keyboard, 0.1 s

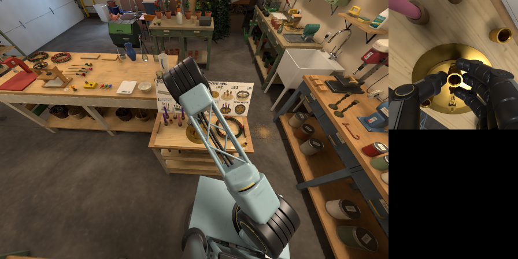R 2 881 667, 0 100 0, 75 0 67, 24, tips 0 -22 175, 30 12 175, 0 25 179, -30 12 175. Camera 965, 0 83 56, 100 0 0

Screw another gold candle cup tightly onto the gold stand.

> e10 x15 thumb 0 -1 1
